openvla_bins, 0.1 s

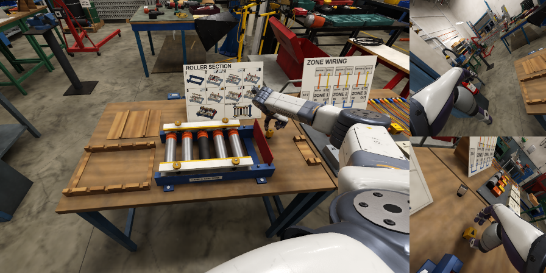R 329 -45 857, 0 69 73, 96 -20 19, 40, tips 14 19 124, 23 75 125, 6 75 125, -10 40 66, -21 39 60. L -530 56 187, -19 35 92, 41 88 -25, 96, tips 15 12 123, 21 -106 124, 4 -106 125, -13 -107 122, -28 -104 102. Base. Camera 659, 0 -69 -72

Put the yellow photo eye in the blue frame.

128 129 129 128 128 128 108 128 128 128 128 128 128 128 128 128 128 128 128 128 128 128 128 128 128 128 128 128 255 128 128 128 128 128 128 128 128 128 128 128 128 128 128 128 128 128 128
